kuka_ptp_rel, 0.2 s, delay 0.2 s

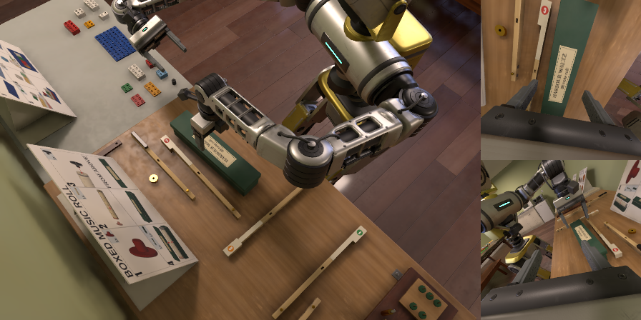R joints 69 51 -71 52 -26 110 -86, 453 -276 985, -35 91 -20, 92 30 -25, 76. L joints 98 9 -101 86 -81 80 7, 434 -23 915, 0 0 -100, -93 -35 0, 86. Torso joints 376. Base. Camera 622 478 1805, -22 -40 -89, -90 43 3

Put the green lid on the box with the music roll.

L: PTP_REL {A1 1.07, A2 0.01, A3 0.90, A4 -0.46, A5 1.00, A6 1.25, A7 -0.37}
